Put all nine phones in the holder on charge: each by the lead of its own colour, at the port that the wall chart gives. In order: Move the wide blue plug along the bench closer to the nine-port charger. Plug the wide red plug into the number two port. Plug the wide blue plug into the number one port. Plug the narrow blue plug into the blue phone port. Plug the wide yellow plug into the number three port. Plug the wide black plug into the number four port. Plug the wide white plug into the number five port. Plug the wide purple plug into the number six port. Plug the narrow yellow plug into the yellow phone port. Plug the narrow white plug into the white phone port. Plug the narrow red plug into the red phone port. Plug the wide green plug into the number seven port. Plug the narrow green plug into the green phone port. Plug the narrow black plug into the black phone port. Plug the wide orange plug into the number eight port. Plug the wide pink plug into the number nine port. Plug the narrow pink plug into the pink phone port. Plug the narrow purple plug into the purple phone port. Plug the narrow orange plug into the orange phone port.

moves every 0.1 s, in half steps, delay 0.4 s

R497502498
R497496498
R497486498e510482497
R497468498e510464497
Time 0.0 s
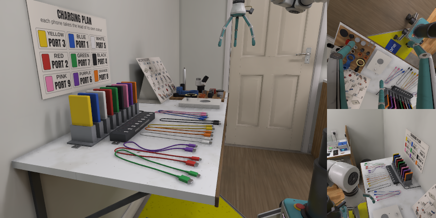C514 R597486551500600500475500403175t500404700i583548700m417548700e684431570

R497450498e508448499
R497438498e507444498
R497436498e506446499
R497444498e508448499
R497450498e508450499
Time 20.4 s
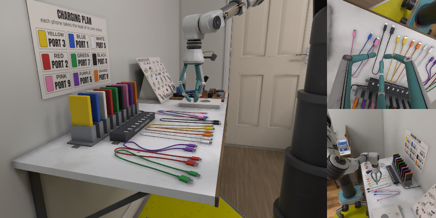C514 R530544468500600500455500411022t500473700i511506699m489507700e603433509

hold
R512524504500498500500
R522544507500494500500
R532562511500492500500
R533564512500492500500
R533564512500492500500e500512497
R532562511500492500500
R524544508
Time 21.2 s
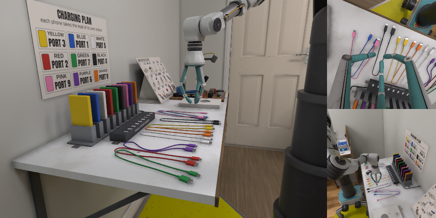C514 R532549469500600500457500410022t500473700i511506699m488507700e604434508

hold
hold
hold
hold
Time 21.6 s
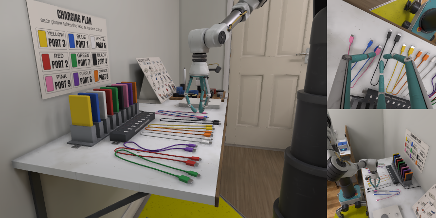C514 R537559471501600500461500408022t500473700i511506699m488507700e605436508

R503508500500498500500
R503516500
R501522498500496500500
R501522498
R501516498
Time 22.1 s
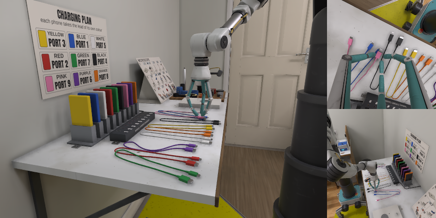C514 R538560471500600500462500408022t500473700i511506699m488507700e605436508

hold
hold
hold
Rt500513500i492495498m509495498
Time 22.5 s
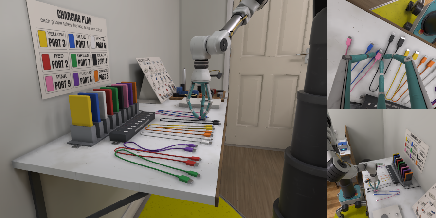C514 R538563471501600500463500407022t500473700i511506699m488507700e604438507

Rt500514500
Rt500512500
Rt500516498i493494499m506494499
Rt500519496i490491497m508491497
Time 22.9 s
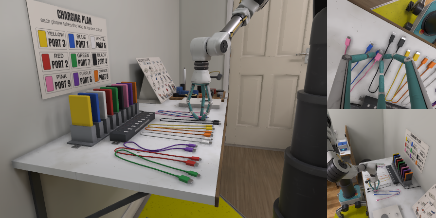C514 R538564471500600500463500407022t500474700i511506699m489507699e604438507

Rt500522494i488487496m510487496
Rt500524491i486483493m511483493
Ri485480490m513481490
Ri487479490m512480490
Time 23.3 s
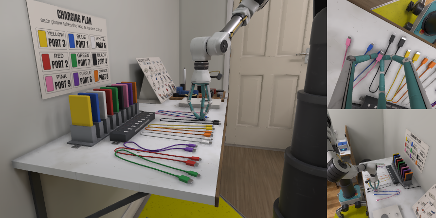C514 R538564471500600500463501407010t500482702i505506700m495506700e604438507

hold
hold
hold
R503496500
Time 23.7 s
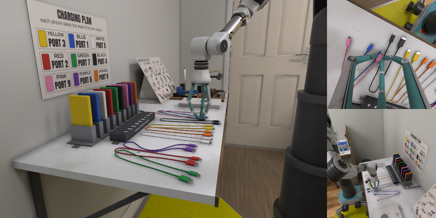C514 R538564471500600500463500407008t500481701i504504699m494504699e604438507

R500490500
R493484502499496502500
R482484504499490502500
R466490509500484500500
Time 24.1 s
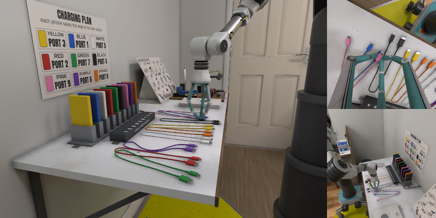C514 R538564471500600500463500407008t500480701i504504699m494503699e604438507

R452494514500478500500
R442498517500474500500
R441498518502472501500
R442498517502472501500
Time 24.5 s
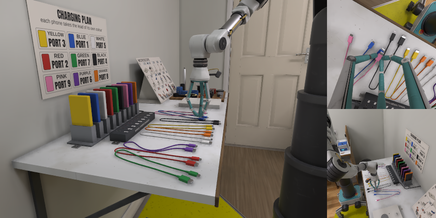C514 R534561472500600500469500405008t500480701i504503699m494503699e603437507

R445498516502474501500
R460498510500480500500
R481500506
hold
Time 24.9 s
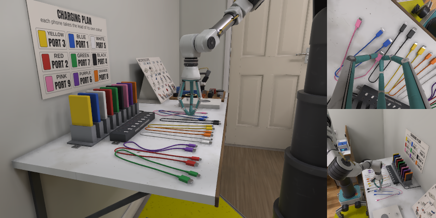C514 R524560475500600500485500401008t500480701i504503699m494503699e597439507

hold
hold
R502512501
R503522500
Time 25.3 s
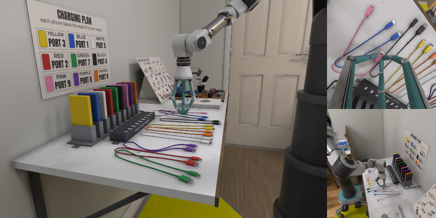C514 R520560476500600500492500400008t500480701i504503699m494503699e593439506

R503530500
R501530498
R503522500
hold
